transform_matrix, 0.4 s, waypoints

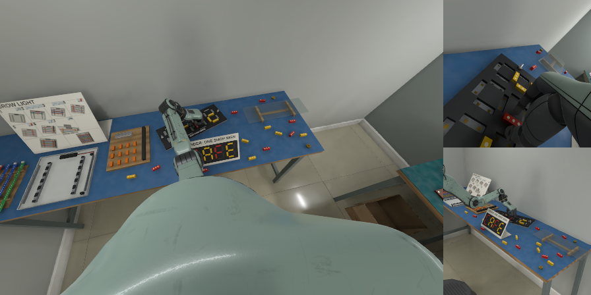R 753 -23 36, 0 -3 -100, 26 -96 3, 14, tips 20 33 149, 21 78 150, 8 53 89, -13 49 80. Base. Camera 95 -18 799, 50 -14 -86, -26 -96 0
matrix: 0.965 0.262 0.003 0.753 0.262 -0.964 -0.031 -0.023 -0.006 0.031 -1.000 0.036; gripper: 0.014; thumb: 0.020 0.033 0.149; index: 0.021 0.078 0.150; middle: 0.008 0.053 0.089; ring: -0.013 0.049 0.080
base: 0.000 0.000 0.000

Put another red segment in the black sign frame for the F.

matrix: 0.965 0.262 0.002 0.751 0.262 -0.964 -0.032 -0.033 -0.006 0.032 -0.999 0.075; gripper: 0.013; index: 0.021 0.079 0.150; middle: 0.008 0.052 0.089
